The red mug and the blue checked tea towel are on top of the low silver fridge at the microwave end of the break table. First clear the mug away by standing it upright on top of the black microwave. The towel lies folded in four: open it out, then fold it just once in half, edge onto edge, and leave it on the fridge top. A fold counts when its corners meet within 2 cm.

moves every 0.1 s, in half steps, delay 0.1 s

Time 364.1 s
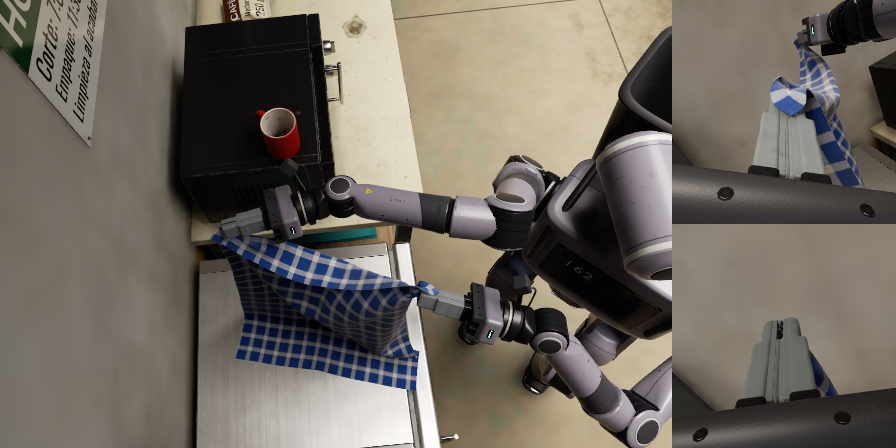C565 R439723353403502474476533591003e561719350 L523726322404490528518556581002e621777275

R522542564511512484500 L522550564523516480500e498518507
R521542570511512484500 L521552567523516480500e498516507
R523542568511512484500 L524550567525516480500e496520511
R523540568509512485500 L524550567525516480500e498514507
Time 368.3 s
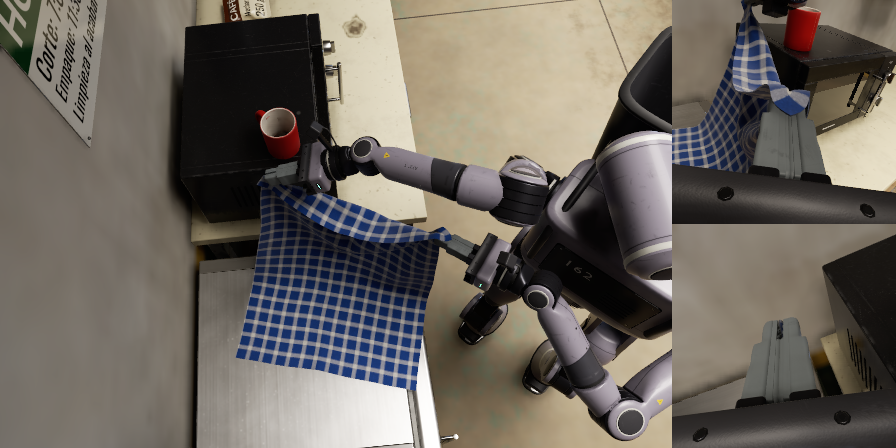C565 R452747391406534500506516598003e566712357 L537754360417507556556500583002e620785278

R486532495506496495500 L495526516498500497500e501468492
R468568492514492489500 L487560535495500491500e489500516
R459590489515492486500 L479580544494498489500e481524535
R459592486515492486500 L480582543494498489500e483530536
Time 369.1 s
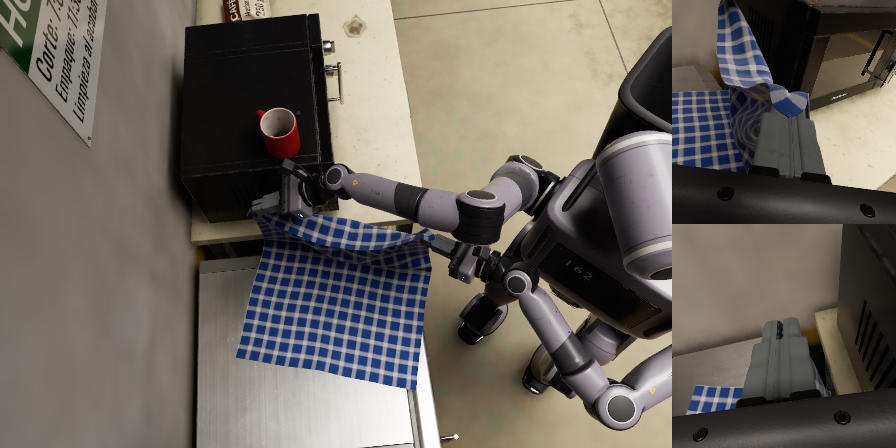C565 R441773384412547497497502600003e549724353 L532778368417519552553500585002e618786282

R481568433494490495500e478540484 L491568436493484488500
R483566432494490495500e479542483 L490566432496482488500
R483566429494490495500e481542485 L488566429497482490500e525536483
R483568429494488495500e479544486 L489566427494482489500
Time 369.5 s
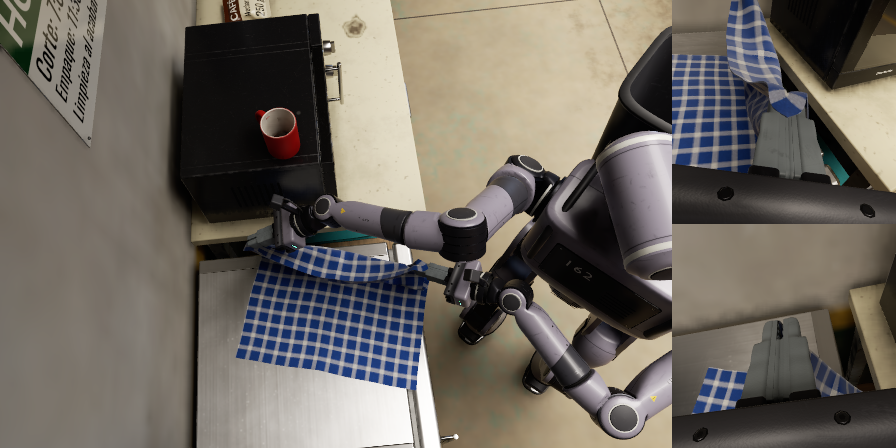C565 R436789370414551489490505599003e544733349 L529794355413529540542499591002e622792278

R485566431495490496500e479544489 L491564429494484489500
R485564431495490496500 L490564432496484488500
R486562433494492495500 L490564432496486488500
R486560435494494495500 L490560435497490490500
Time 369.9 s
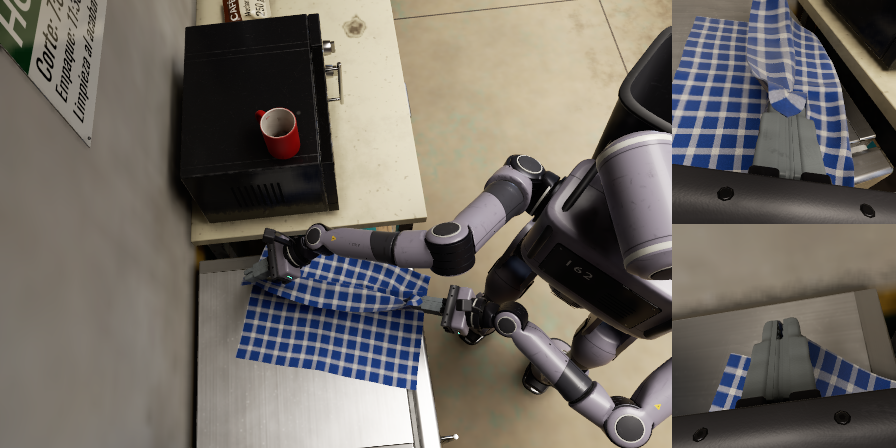C565 R432804354417553480483510598003e540743347 L527808340412537528530500595002e627797274

R486558435495496496500e487552490 L491558439497492490500
R486560435496496495500e489566486 L491560439499490488500
R488562439495494494500e491568489 L492558441499490488500
R489562443494494495500 L492558441496492488500
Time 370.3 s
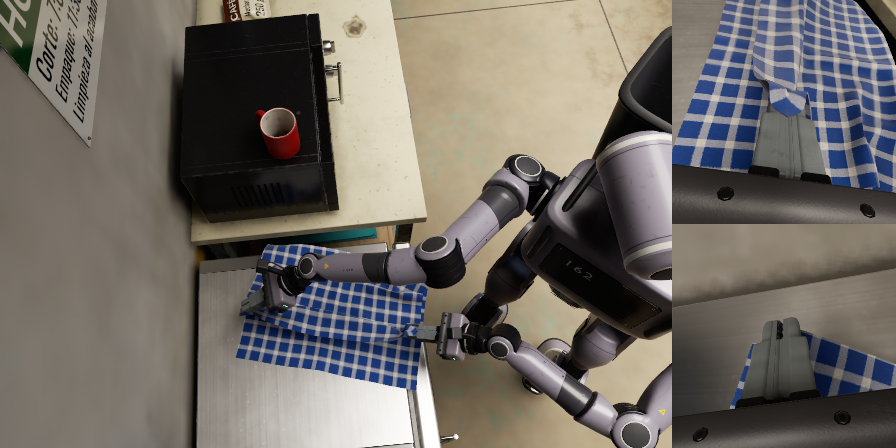C565 R429817340420555475480514597003e537755344 L524821326413545521523500597002e631800272

R492562453495494496500 L494554449497492490500
R495566464496494495500e489560506 L494550456500492493500
R495566474498496494500e486562511 L495548461500492493500
R496566475498494494500e487562515 L495548461498494494500
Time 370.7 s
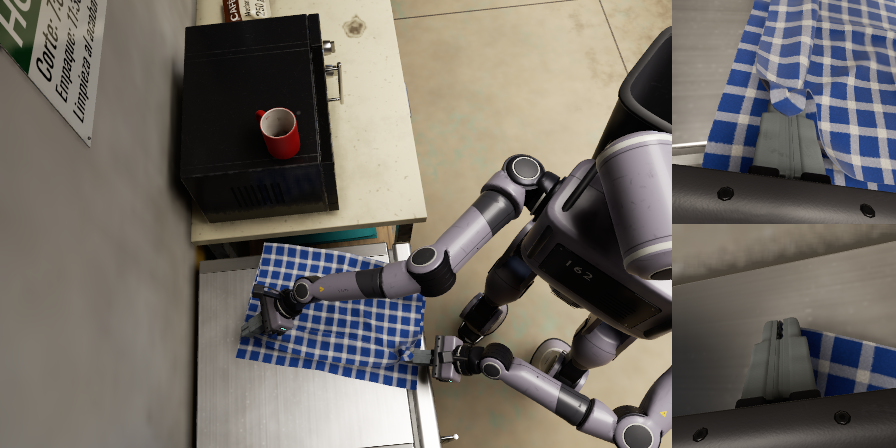C565 R427831330424557470476519595003e533768345 L523833314416552515517500599002e632801271

R498544484496496495500e491544512 L499532476499496496500
R500516493 L500512490
hold
hold
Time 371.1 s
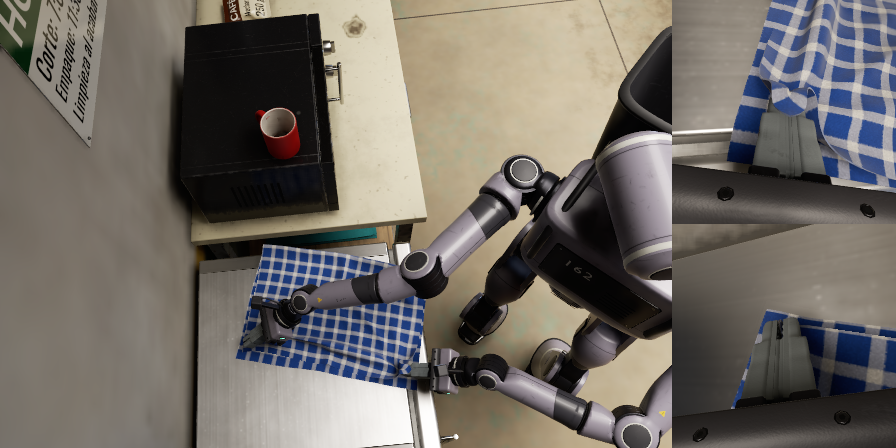C565 R426840326426559467475521594003e532777347 L522840309417555512514500599002e633802271

hold
hold
R503470518501502504500 L504472532501504504500
R505440536502504506500 L509446564502508509500e492492503
R507426548502504506500 L510438575500510510500
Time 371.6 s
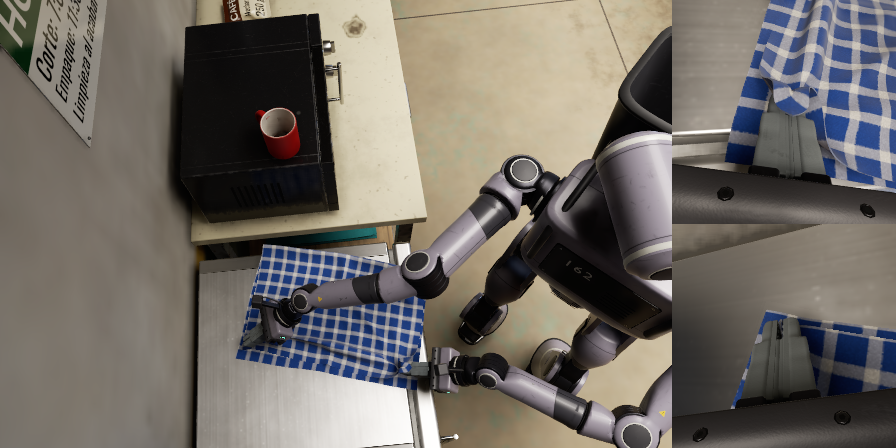C565 R426838328425558468475520595003e533776346 L522838312417554513515500599002e633802271

R507430555504506505500 L509440574501512512500
R509430561507508502500 L511440573505518514500
R511428567508508501500e514444495 L511438570506522518500
R512430571508506501500e511442501 L511436570506522518500
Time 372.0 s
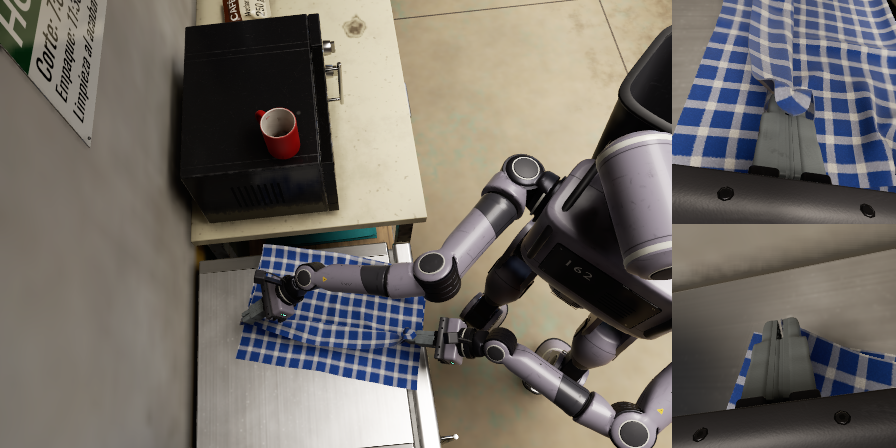C565 R428822340422556473479517596003e537765342 L525825328414546522525500597002e631801272

R512432571508506501500e510450503 L509438571506522518500
R512432571508508501500e511450504 L509438571506524518500
R514432570507510502500e510452507 L509438571509524518500
R515432572507510502500 L511436573511524517500
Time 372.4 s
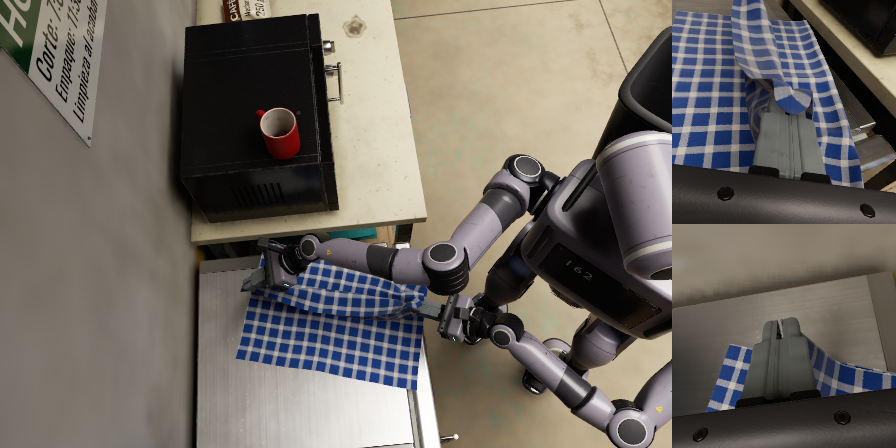C565 R431807355420557481484511598003e540753342 L527811343414532539541500591002e629799274

R515432572506512501500 L511434573511526517500
R513432573506514501500 L511432573512526519500e479468511
R515434575505512504500 L511434573513526517500e475466517
R515434575505512504500 L511434573512526516500
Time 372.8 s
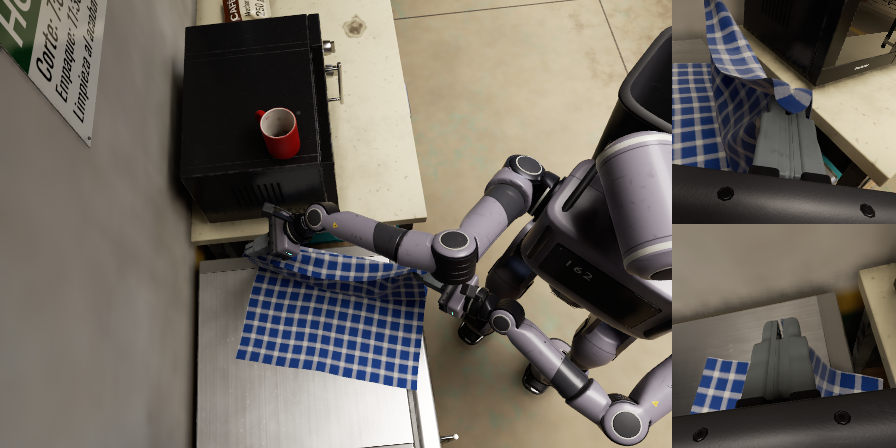C565 R435792371418557490492506600003e542743344 L529796359420517557558499582002e624795276

R515438569506512501500 L509438567512524516500
R510462543 L506460541507516509500
R502492509 L503492508501504502500
R491526469497496500500e499510496 L497528470495490494500
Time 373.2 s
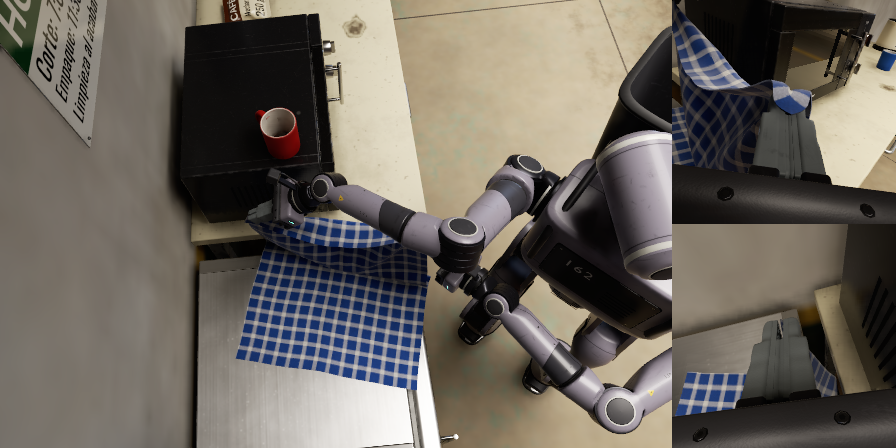C565 R438780385417556498500503600003e543737347 L531784373429504570570500571002e620788280

R486552440496492498500e496524488 L490554442491480489500
R483564429496490498500e493534485 L489562430489476486500
R485566428496488498500e492538486 L489564430489476483500
R485564431494488499500e490540487 L490564432489476483500
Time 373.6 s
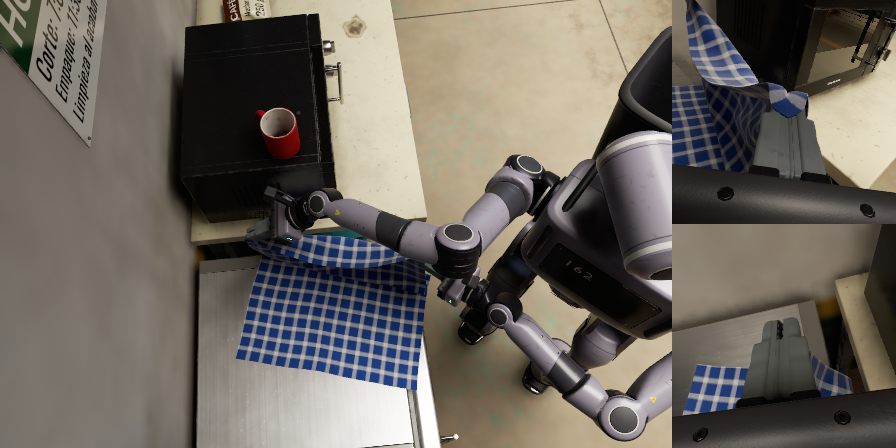C565 R435789375418557493495506600003e542741345 L530793362422513561561499579002e624794277

R485562431494488499500e490540490 L491562433488476484500
R486562433494490499500e491538492 L491560433489476483500
R487562434494490499500 L491560433491478482500
R487560437494492499500 L491558436492478483500
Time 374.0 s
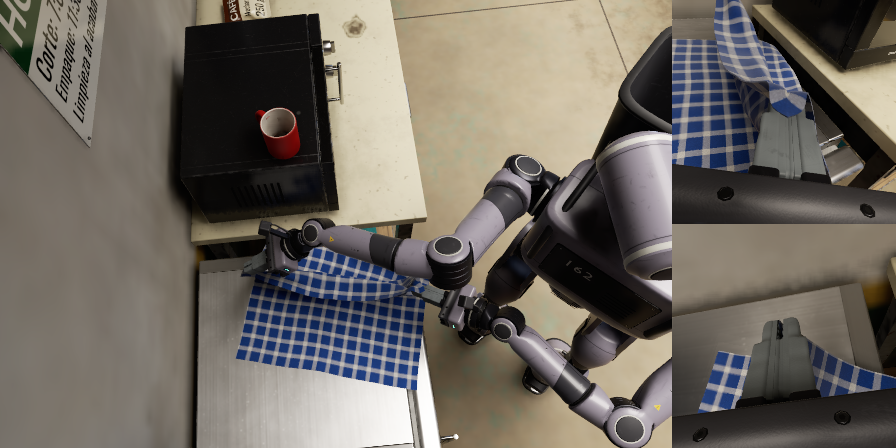C565 R432803359420557483486509599003e540750343 L528807348415528544546499589002e628799274

R487560437494494499500 L491558439493480485500e511510494
R488558439494494499500 L491554439495480486500e508504494
R488558439494494499500 L491554439496480485500
R489560440494494499500 L492556441495480484500
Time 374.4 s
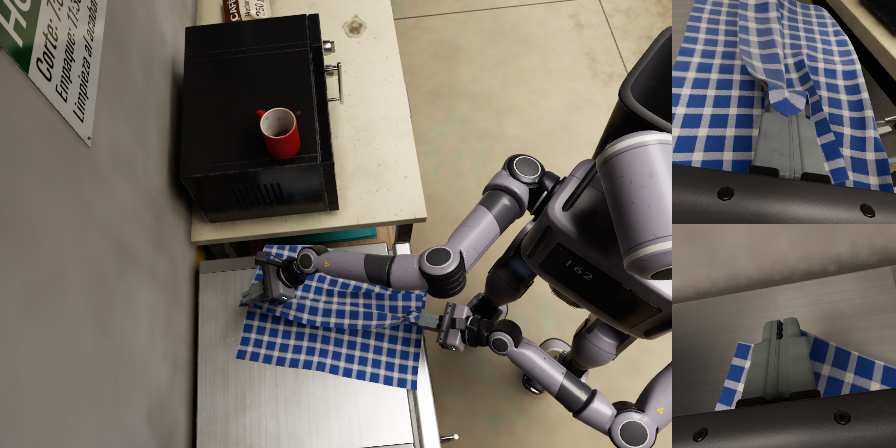C565 R429816345421557477481513597003e538760342 L526819334413540529532500595002e631801273

R490560445494494499500 L492554441495480484500
R491560452495494496500 L493550445496484488500
R492558461496494495500 L494548449498490491500
R494558466496494495500e477534523 L494548449500494493500
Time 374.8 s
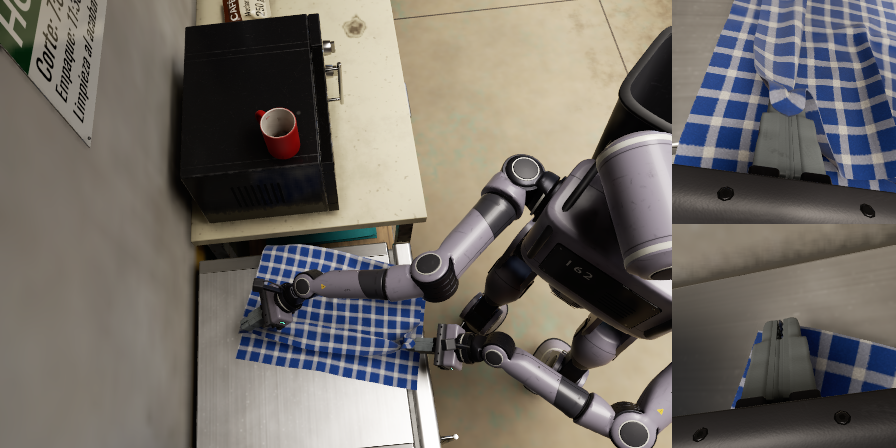C565 R426829333423557471477518596003e535770343 L524831321415550516518500598002e632803273

R495556471495496494500 L495544454498494494500
R497534482 L498526471499496496500
L500508490
R502498499500498500500
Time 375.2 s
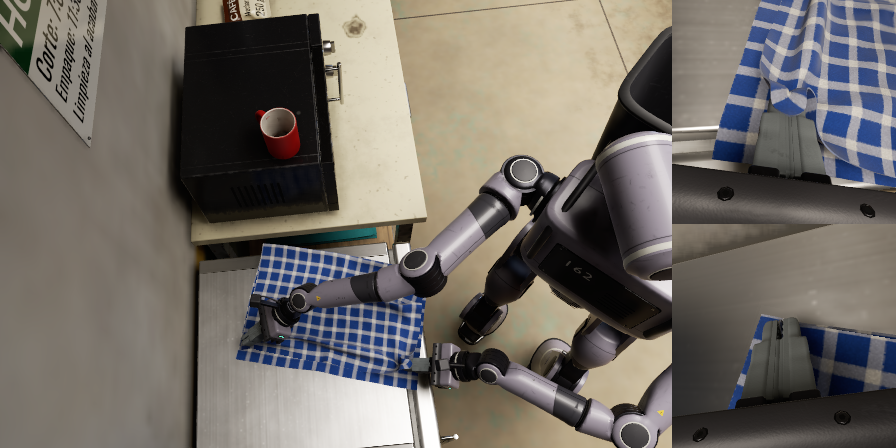C565 R425840327426559468475521595003e531777348 L523840312417554512514500599002e633804272

R500498500
hold
hold
R500500500
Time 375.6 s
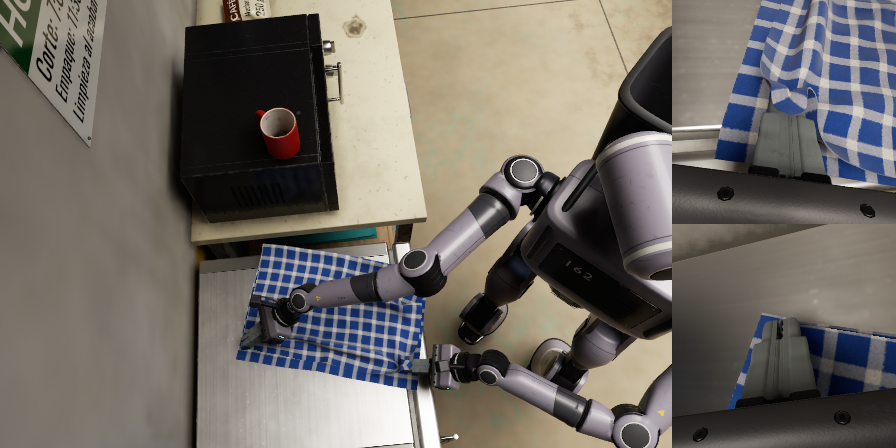C565 R425840327426559467474521594003e531777348 L523840311417554512514500599002e633804272

R503482513502502499500 L502486516500502503500
R508448539503504498500 L505460542502510509500e499490496
R512420559506506498500 L508440559504516515500
R513416563508506497500 L509436564504518515500
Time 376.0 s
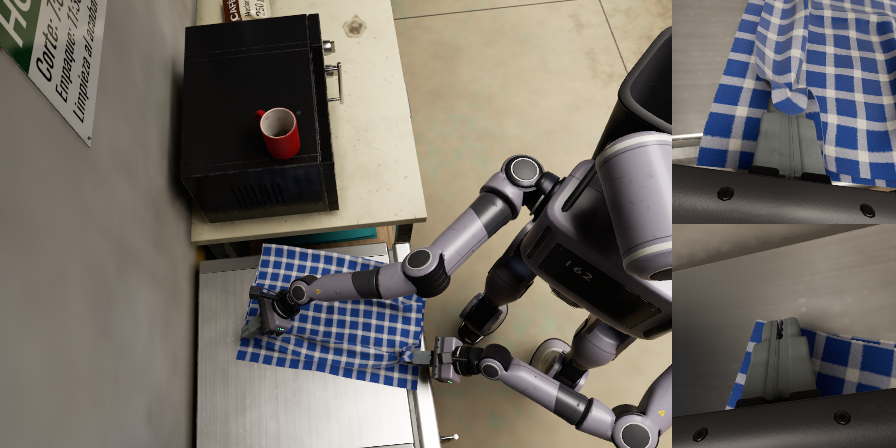C565 R426832333426560470477520595003e532772346 L523834318415550517519500598002e633803271

R510416563509506495500 L508436562504518515500
R512416564506506495500e512428503 L508434562505518516500
R513416563506508495500e515430506 L508432562505518516500
R512414561508508497500e512438509 L508430559504518515500
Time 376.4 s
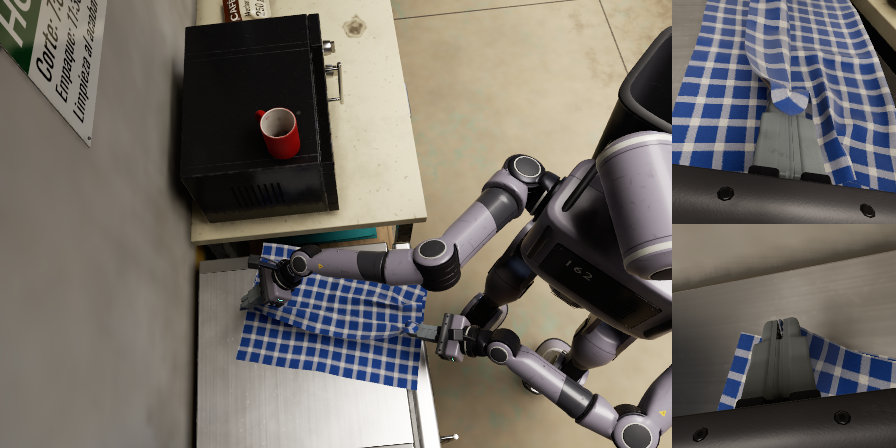C565 R429814347427564476482515597003e536757345 L525820331413539530532499595002e632801271

R512416559508506497500 L507428555504516512500
R514416560506506495500 L506422551507516512500e484468499
R514414560506506495500 L505416546507516512500e483460498
R512414559506506495500 L506416541507516512500e483460501
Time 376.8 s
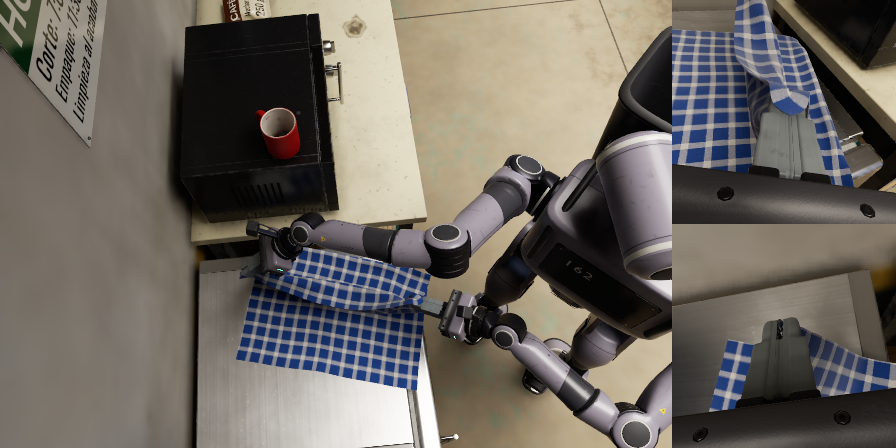C565 R432795360428567483487511599003e539744347 L527803343414529542544499590002e629796272

R513412556506504495500 L506412541507516512500e484456499
R513412556504504495500 L505408539507516512500e484448499
R511412557504506495500 L505408539507516512500e484446502
R511414557506506495500 L507410538507516512500e485448507
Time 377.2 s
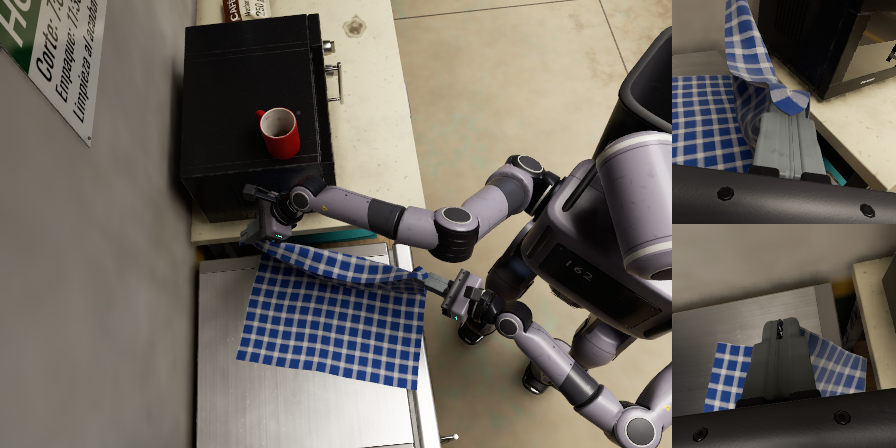C565 R435776372430570488491508599003e541734351 L528784352418519553554500584002e625786272

R514416557506506495500 L506410541509516511500e486444508
R514416557506506495500 L508410549510516513500e482446516
R510438545505504496500 L507434542506512511500e485460517
R504472522502502499500 L503468520504506505500e495480506
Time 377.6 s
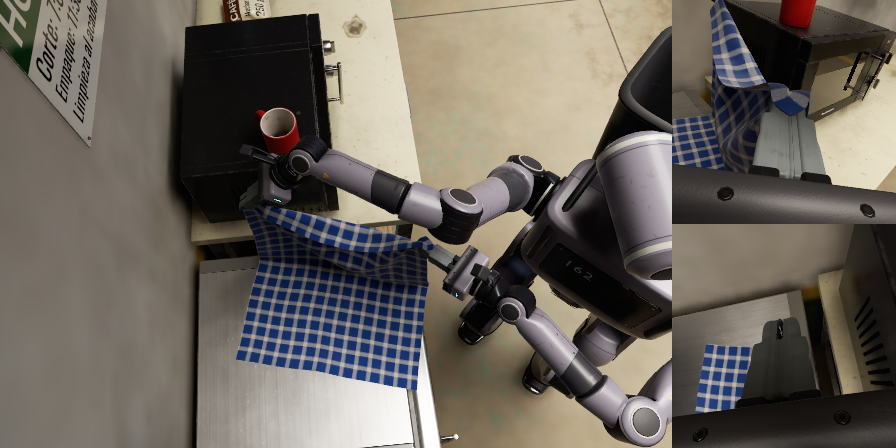C565 R438758385432573494495504600003e541727357 L530764362423508564564500577002e622774274

Le500496500
hold
hold
hold
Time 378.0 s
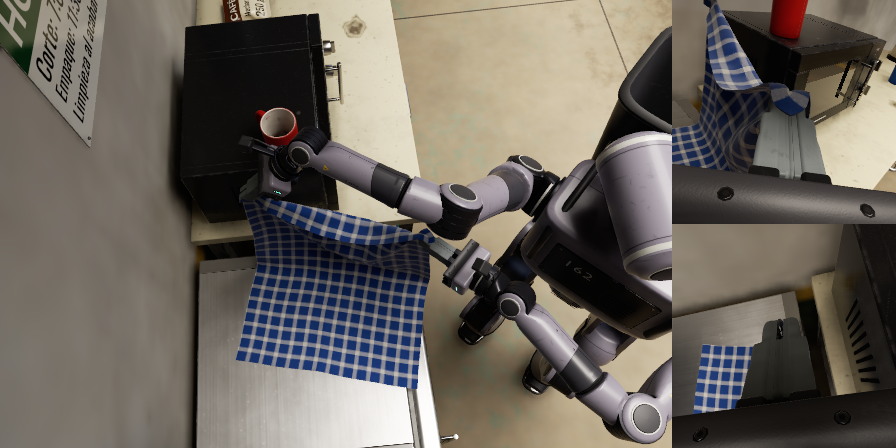C565 R439756386432573494496504600003e541726359 L530762363424507565565500576002e621771275

hold
R499500498
R499500498
hold
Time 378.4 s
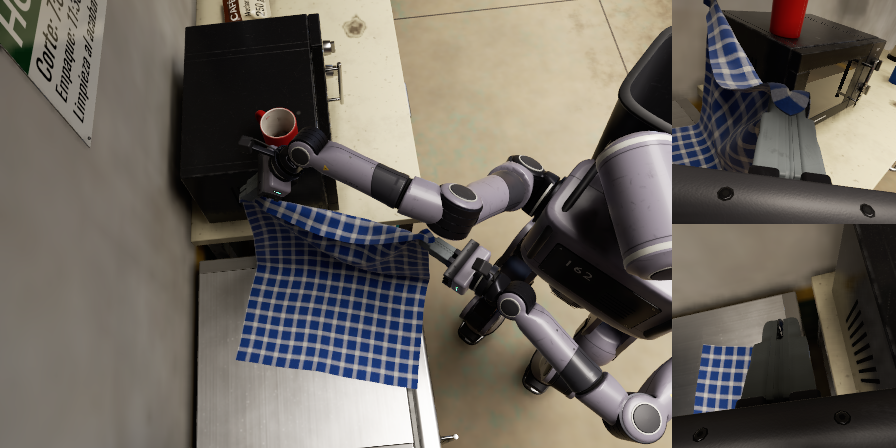C565 R439756386432573494496504600003e541726359 L530762363424507565565500576002e621771275

hold
hold
hold
hold
hold
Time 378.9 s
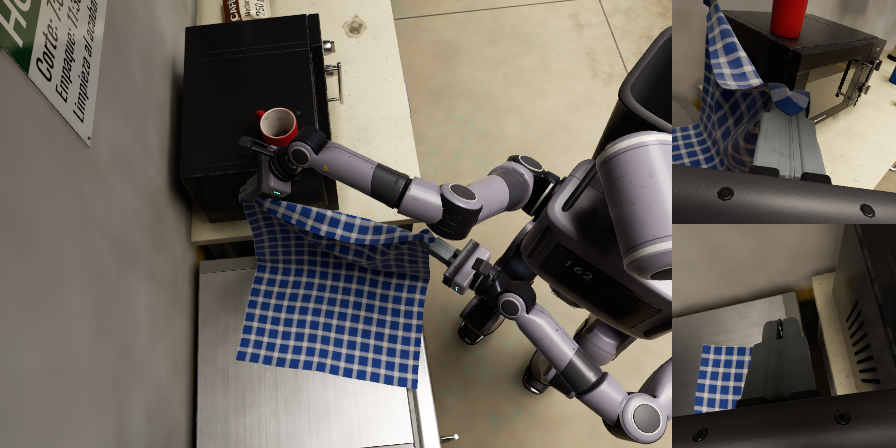C565 R439756386432573494496504600003e541726359 L530762363424507565565500576002e621771275

hold
hold
hold
hold
R502532506502502499500 L505528526501504502500
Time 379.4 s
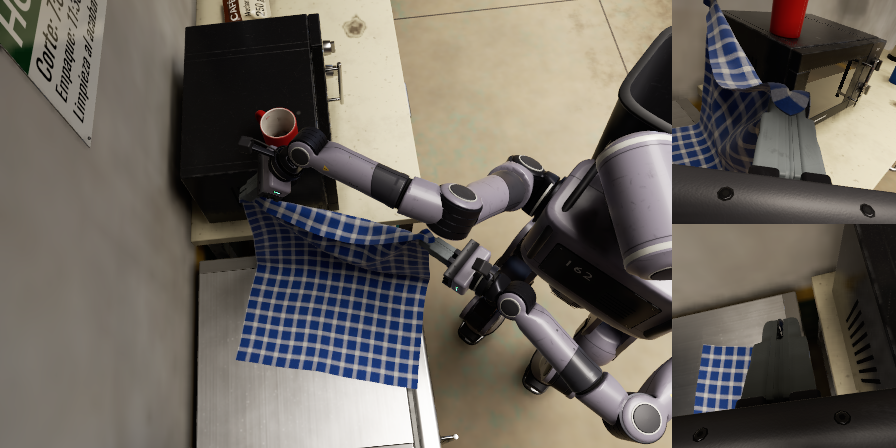C565 R439756386432573494496504600003e541726359 L530762363424507565565500576002e621771275

R503566513 L508558549502506503500
R499582506502502499500 L507570548502506503500
R497584492 L505572529
R494580469497498502500 L501574494496494495500
